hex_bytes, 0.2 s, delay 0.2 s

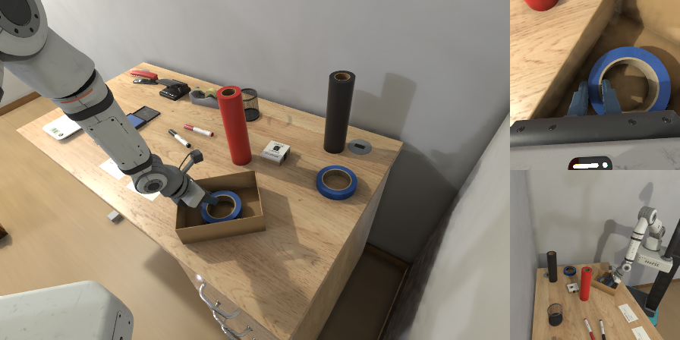R -194 607 498, 38 86 35, 68 0 -74, 19. Camera 1369, -8 71 70, 99 11 0

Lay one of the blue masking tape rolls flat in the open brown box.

7F9806806800800800FFF
